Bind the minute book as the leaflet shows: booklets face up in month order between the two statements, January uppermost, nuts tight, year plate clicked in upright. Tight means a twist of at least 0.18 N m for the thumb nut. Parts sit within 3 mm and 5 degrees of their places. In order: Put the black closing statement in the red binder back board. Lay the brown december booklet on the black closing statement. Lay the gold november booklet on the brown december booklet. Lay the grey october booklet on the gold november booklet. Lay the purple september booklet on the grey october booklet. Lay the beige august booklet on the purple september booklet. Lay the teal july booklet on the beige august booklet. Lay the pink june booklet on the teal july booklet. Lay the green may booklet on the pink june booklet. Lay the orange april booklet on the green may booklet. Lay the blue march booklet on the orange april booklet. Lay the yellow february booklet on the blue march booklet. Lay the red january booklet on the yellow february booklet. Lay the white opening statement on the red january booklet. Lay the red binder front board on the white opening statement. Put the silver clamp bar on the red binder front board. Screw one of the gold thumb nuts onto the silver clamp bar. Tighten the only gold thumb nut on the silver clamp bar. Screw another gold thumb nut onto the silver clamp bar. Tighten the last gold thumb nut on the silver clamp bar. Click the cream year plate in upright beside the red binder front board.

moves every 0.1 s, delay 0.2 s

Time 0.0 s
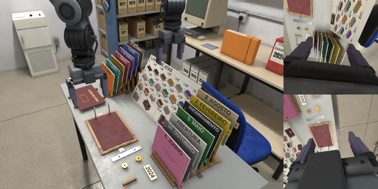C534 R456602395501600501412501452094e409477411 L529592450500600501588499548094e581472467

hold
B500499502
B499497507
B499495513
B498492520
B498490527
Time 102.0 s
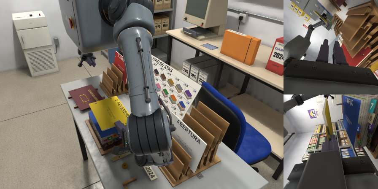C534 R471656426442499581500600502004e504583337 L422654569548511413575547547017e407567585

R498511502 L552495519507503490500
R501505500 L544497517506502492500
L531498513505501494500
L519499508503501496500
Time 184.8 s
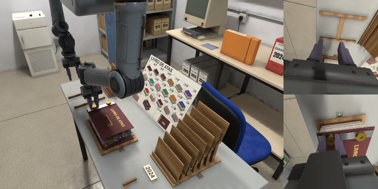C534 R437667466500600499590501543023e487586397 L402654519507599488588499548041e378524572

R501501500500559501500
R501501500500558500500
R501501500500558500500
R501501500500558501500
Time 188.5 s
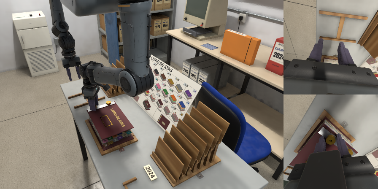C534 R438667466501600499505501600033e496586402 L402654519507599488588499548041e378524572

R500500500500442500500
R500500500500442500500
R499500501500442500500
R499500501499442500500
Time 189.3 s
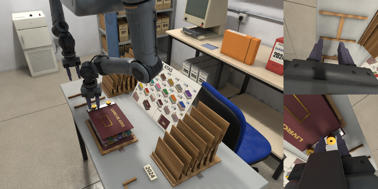C534 R438667467501600502402501483033e504583422 L402654519507599488588499548041e378524572

R500501500500467500500
R500501499500489500500
hold
hold
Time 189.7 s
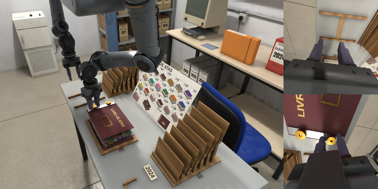C534 R438667467500600502439501421033e507580433 L402654519507599488588499548041e378524572

hold
hold
hold
R499500501500525501500e496507480
R499500501500550501500
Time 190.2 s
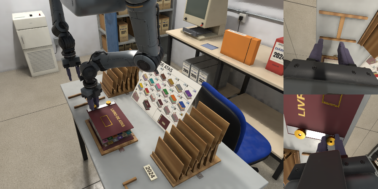C534 R438667467500600502440501420023e507580433 L402654519507599488588499548041e378524572

R499500501500558500500
R500500501500559501500
R500500501500560501500
R500500501500559500500
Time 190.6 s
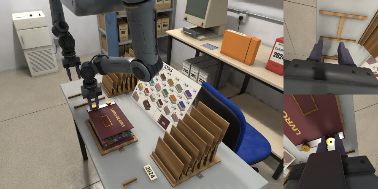C534 R438667466501600501403501478023e504583422 L402654519507599488588499548041e378524572

R501500501500558500500
R501500500500559500500
R502500500500559500500
R502500500500558500500
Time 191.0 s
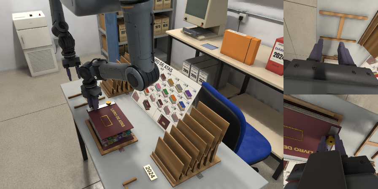C534 R438667466502600500422501563023e501586410 L402654519507599488588499548041e378524572

R502500500500558500500
R502500500500558500500
R502499500500559500500e485500486
R502499499500559500500
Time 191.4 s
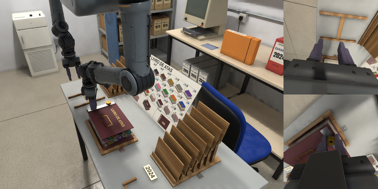C534 R437667466501600499500501600023e496586403 L402654519507599488588499548041e378524572

R502499499500558500500
R502499499500558500500
R502499498500559500500
R502500498500558500500
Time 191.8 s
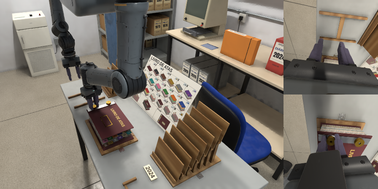C534 R437667467500600499579501562023e489586398 L402654519507599488588499548041e378524572

R502499499500558500500
R501499499500559500500
R501499499500559500500
R501499499500558501500
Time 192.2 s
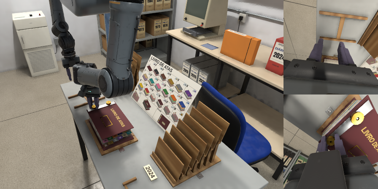C534 R438667467499600500597501477023e479585396 L402654519507599488588499548041e378524572

R501499499500558501500
R500499499500558500500
R500499499500558500500
R500499500500559500500
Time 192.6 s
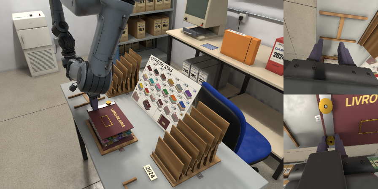C534 R438667467499600501543501410023e462580394 L402654519507599488588499548041e378524572

R500499500500559500500e468482505
R499500500500554500514e482489504
R499500500500533500510
R500500501500511500500
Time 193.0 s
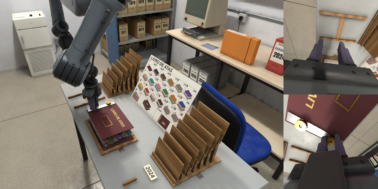C534 R438667467500600501457501410023e446572395 L402654519507599488588499548041e378524572

hold
R500500501500500500500
hold
R499499500500496500500
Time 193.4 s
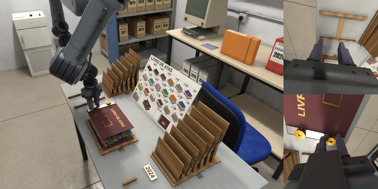C534 R438667467500600501440501420033e444570395 L402654519507599488588499548041e378524572

R499499500500475500500
R500499501500453500500e528517495
R501500500500443500500
R501501499500441500500e538519498
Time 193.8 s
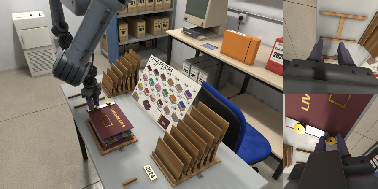C534 R438667467500600502462501407033e446572395 L402654519507599488588499548041e378524572

R499500500500441501500
R500500500499441500500
R500500500500442500500
R500500500500442501500
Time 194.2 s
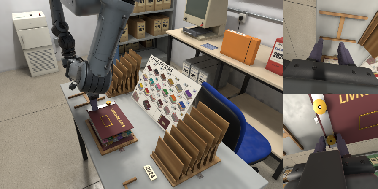C534 R438667467499600501549501413033e462580394 L402654519507599488588499548041e378524572

R500500499499441501500
R500500500500441500500
R499500500500442500500
R499500500500442501500
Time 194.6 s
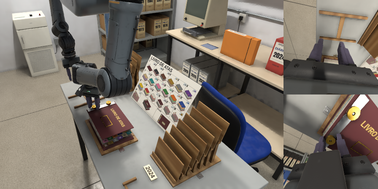C534 R438667466499600499599501485033e477584395 L402654519507599488588499548041e378524572

R500500501500442501500
R500500501500442501500
R500500501500442500500
R500500500500442500500
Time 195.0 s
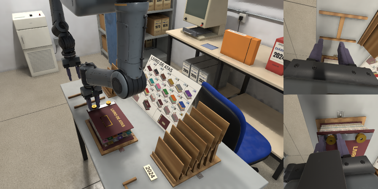C534 R438667466500600499574501568033e489586398 L402654519507599488588499548041e378524572

R500500500499442501500
R500499500499442501500
R499499500500442500500
R499499501500442500500
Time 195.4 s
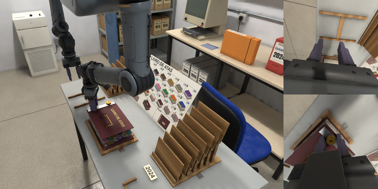C534 R438667466501600499494501600033e496586402 L402654519507599488588499548041e378524572

R500500501500442500500
R500501500499442501500
R500501500499442500500
R499500501500441500500
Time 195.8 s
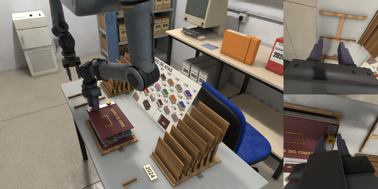C534 R438667467502600501418501557033e501586409 L402654519507599488588499548041e378524572

R500500500500441500500
R500500500499442500500
R500500500499442500500e505489533
R499500500499446500467e503492523
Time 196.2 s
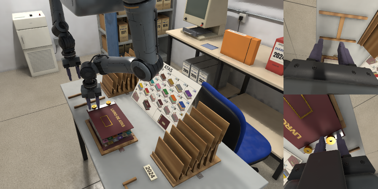C534 R438667467501600502404502471033e505583423 L402654519507599488588499548041e378524572

R500500499499467500500
hold
hold
R499500500
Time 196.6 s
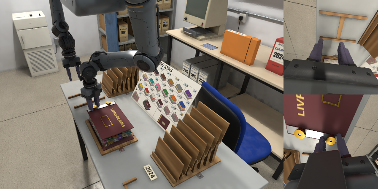C534 R438667467500600501440501420033e507580433 L402654519507599488588499548041e378525572

R499500500500500500500
hold
hold
R499500500500525500500
R499500500500550500500
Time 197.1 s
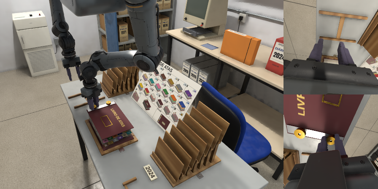C534 R438667467500600501440501420023e506580433 L402654519507599488588499548041e378524572

R499500500500559500500e492512460
R499500500500559500500
R500500500500559500500
R500500500500560500500
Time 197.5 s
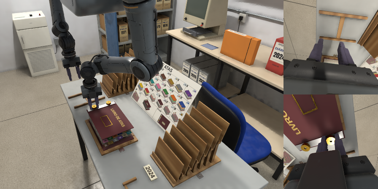C534 R438667467501600501402501478023e504583422 L402654519507599488588499548041e378524572

R500500500500560500500
R500500500500560500500
R500501500500560500500
R501501500500559500500
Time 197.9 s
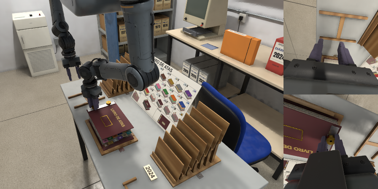C534 R438667466502600500422501562023e500586410 L402654519507599488588499548041e378524572

R501501500500560500500
R501501500500560500500
R501501499500559500500
R501500499500559500500e483499487
